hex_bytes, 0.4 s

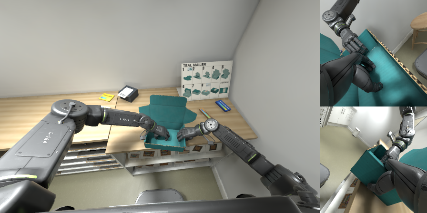R 138 628 285, -23 97 0, -97 -23 0, 15, tips 13 28 103, 18 57 105, 3 56 104, -11 55 102, -23 55 92. L 7 636 299, 0 100 0, -100 0 7, 43, tips 12 -13 104, 17 -69 105, 3 -68 105, -11 -68 102, -23 -70 92. Base. Head -3 48. Camera 1510, 0 74 67, 100 0 0

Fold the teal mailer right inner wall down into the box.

8017FB800800800800FFF8008008008008008008008008007FE7EE7FB80080080080080480180080080075F800800800800800800800800800800800800800800800800800800800800
